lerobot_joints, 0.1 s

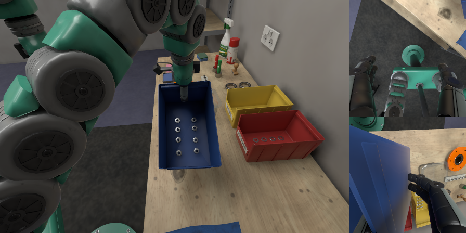R joints -2 15 -5 3 16 37 -38, 713 -29 1159, 11 16 -98, 57 80 19, 0, tips 0 -7 145, 12 7 146, -12 7 146. L joints -13 0 0 17 0 37 99, 417 130 1251, 0 0 -100, -6 -100 0, 126, tips 0 75 145, 12 -74 147, -12 -74 147. Camera 458 -369 1484, 38 61 -70, 81 -59 -8
{"right_j1.pos": -1.6, "right_j2.pos": 15.3, "right_j3.pos": -5.2, "right_j4.pos": 3.4, "right_j5.pos": 16.4, "right_j6.pos": 37.1, "right_j7.pos": -37.7, "right_grip.pos": 0, "right_thumb_x.pos": 0.0, "right_thumb_y.pos": -7.5, "right_thumb_z.pos": 144.6, "right_index_x.pos": 11.5, "right_index_y.pos": 6.7, "right_index_z.pos": 145.7, "right_middle_x.pos": -11.5, "right_middle_y.pos": 6.5, "right_middle_z.pos": 145.7, "left_j1.pos": -12.7, "left_j2.pos": 0.2, "left_j3.pos": -0.1, "left_j4.pos": 16.8, "left_j5.pos": 0.2, "left_j6.pos": 37.5, "left_j7.pos": 99.4, "left_grip.pos": 100, "left_thumb_x.pos": 0.0, "left_thumb_y.pos": 75.2, "left_thumb_z.pos": 145.4, "left_index_x.pos": 11.5, "left_index_y.pos": -74.1, "left_index_z.pos": 146.5, "left_middle_x.pos": -11.5, "left_middle_y.pos": -74.1, "left_middle_z.pos": 146.5}

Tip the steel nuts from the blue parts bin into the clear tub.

{"right_j1.pos": -1.9, "right_j2.pos": 15.5, "right_j3.pos": -4.9, "right_j4.pos": 2.9, "right_j5.pos": 16.7, "right_j6.pos": 37.1, "right_j7.pos": -37.0, "right_grip.pos": 0, "right_thumb_x.pos": 0.0, "right_thumb_y.pos": 22.7, "right_thumb_z.pos": 123.4, "right_index_x.pos": 11.5, "right_index_y.pos": -16.6, "right_index_z.pos": 132.4, "right_middle_x.pos": -11.5, "right_middle_y.pos": -16.7, "right_middle_z.pos": 132.4, "left_j1.pos": -12.7, "left_j2.pos": 0.2, "left_j3.pos": -0.1, "left_j4.pos": 16.8, "left_j5.pos": 0.2, "left_j6.pos": 37.5, "left_j7.pos": 99.4, "left_grip.pos": 100, "left_thumb_x.pos": 0.0, "left_thumb_y.pos": 75.2, "left_thumb_z.pos": 145.4, "left_index_x.pos": 11.5, "left_index_y.pos": -74.1, "left_index_z.pos": 146.5, "left_middle_x.pos": -11.5, "left_middle_y.pos": -74.1, "left_middle_z.pos": 146.5}
